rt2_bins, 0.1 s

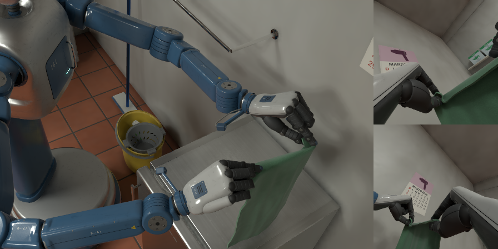R 925 -403 1308, 81 55 -22, 30 -6 95, 0, tips 20 53 178, 24 72 178, 9 64 89, -14 61 79, -31 59 72. L 1066 -259 1306, 83 -34 -44, -42 13 -90, 0, tips 18 -54 177, 24 -73 178, 9 -64 89, -15 -61 79, -31 -59 72. Camera 846 -1044 2176, -11 65 -75, 98 22 4

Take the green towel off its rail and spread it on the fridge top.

0 128 128 128 128 128 128 255 128 128 128 128 128 128 128 128 128 128 128 128 128 128 128 128 128 128 128 128 128 255 128 128 128 128 128 128 128 128 128 128 128 128 128 128 128
